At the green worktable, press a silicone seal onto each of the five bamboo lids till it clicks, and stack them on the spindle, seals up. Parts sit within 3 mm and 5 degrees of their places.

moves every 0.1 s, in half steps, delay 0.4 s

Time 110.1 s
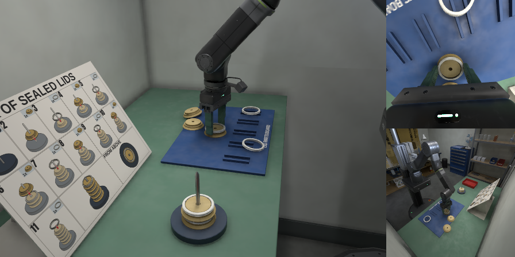C527 R513614474499600499445498416062e557480442

R503504499
R500504500
R500504500499500502500
R500506500
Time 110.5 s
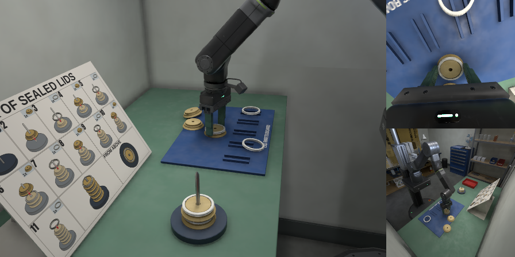C527 R513615473499600499445499416062e557481442

hold
R502508501
R502510501
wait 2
R501506498499500502500
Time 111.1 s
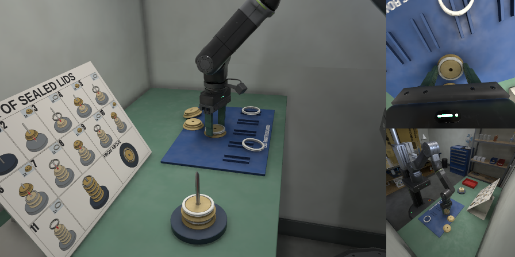C527 R513615474499600499445499417062e557481442

R501500498
R501492498
R503484499
R503476499
R501474498
R499476497
R501480498
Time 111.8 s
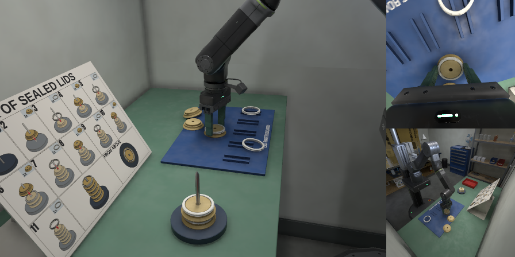C527 R512614473498600499445498417062e558480442

R503486499
R503492499
hold
hold
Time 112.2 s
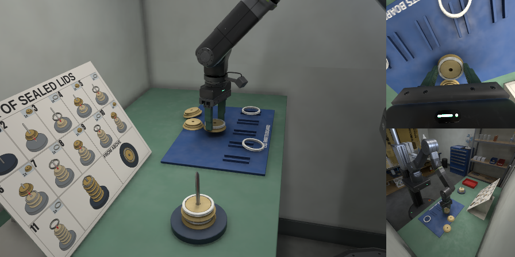C527 R512609473498600499445498417062e560476441

R502492497
R501486494
R501480491500498500500
R502474489500496500500
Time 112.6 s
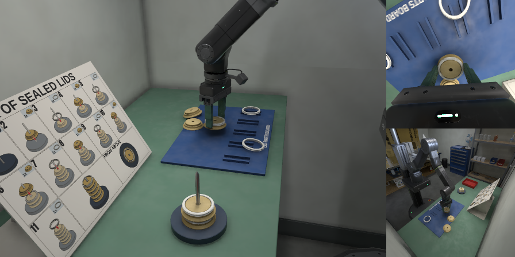C527 R512608473498600499445498417062e560476441

R502460482500496500500
R499448471500496500500
R498440454500494500500
R496438439500492500500
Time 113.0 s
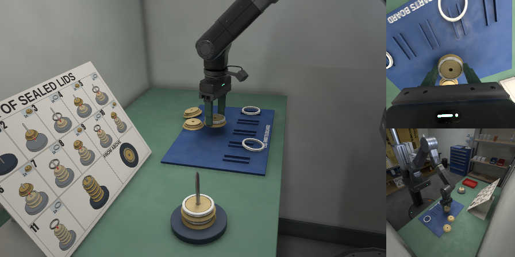C527 R513603471498600499447498416062e562473439

R492450425501492498500
R488468413501492498500
R488478410500490500500
R490480409499490502500
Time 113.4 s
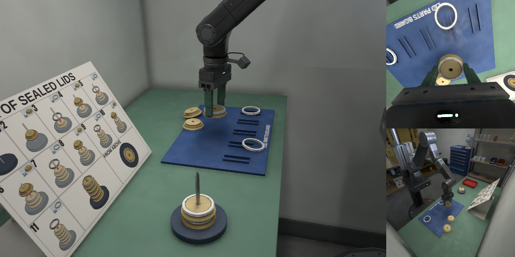C527 R512591462498600499450498413062e568464432

R489480411498492499500
R485482413498492499500
R485484411500492500500
R489482408500492500500
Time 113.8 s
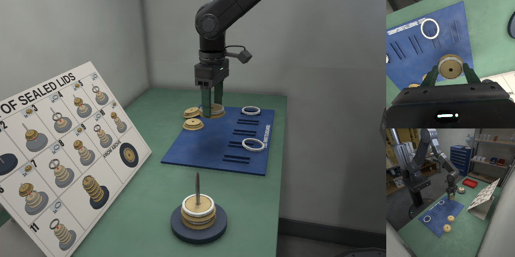C527 R509586442499600499456499410062e570460420

R491482412499492502500
R491482417499492502500
R489480415500492500500
R491482412498492499500
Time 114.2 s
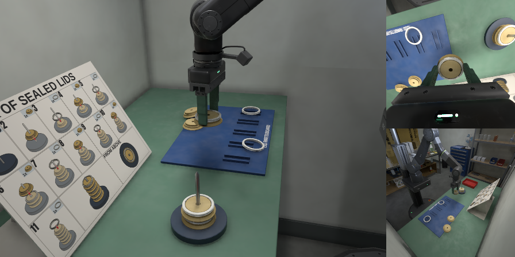C527 R505582422499600500462499408062e572459410

R494486411498492499500
R493490413500492500500
R489498415500492500500
R488506420499492502500
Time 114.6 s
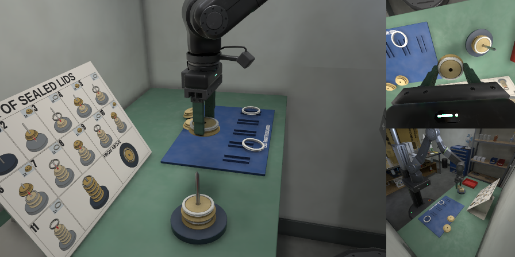C527 R503578403499600499468499405062e573459400

R492508434499494502500
R497508451500496500500
R499512471498496499500
R500514488
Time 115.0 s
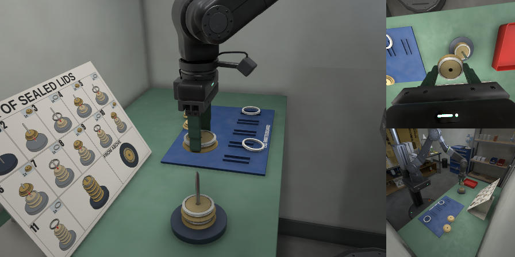C527 R500578382499600500474500403062e572461391

R501512498499498502500
R503508499
hold
hold
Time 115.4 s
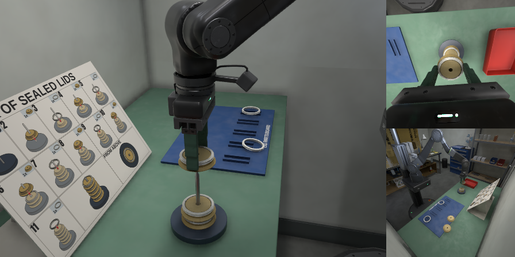C527 R499581376500600499476499403062e571464387

hold
hold
hold
R502498504
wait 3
R503498499
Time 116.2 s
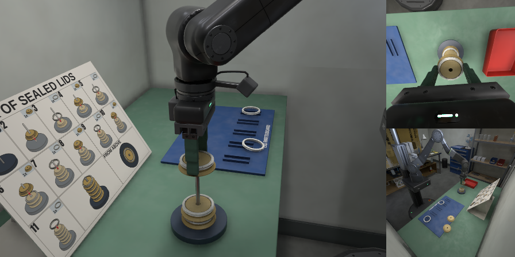C527 R499582376499600499477499403062e571465386

R501500498
R501502498
R503504499
R503504499
R502506501
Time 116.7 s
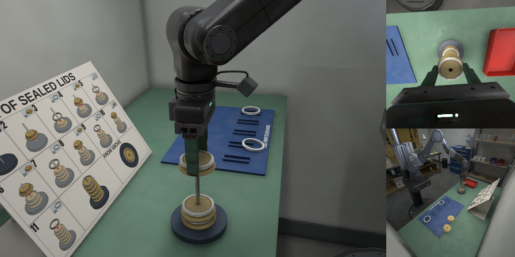C527 R499582376499600499477499403062e570465386

R502506501
R500506500
R501506498
R503508499
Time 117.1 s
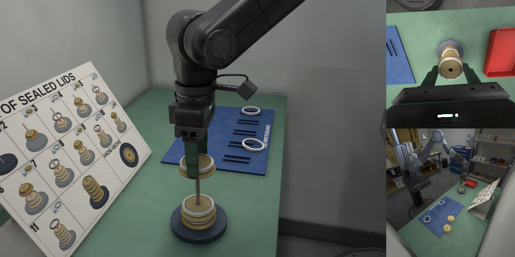C527 R499584376499600499477499403062e570466386

R503510499
R503510499
R501510498
R501510498
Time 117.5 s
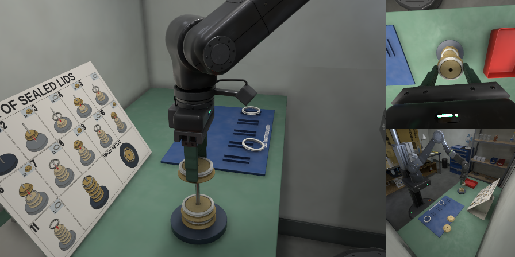C527 R499586375499600499477499403062e569467385

R503508499
R502508501
R502508501
R502510501
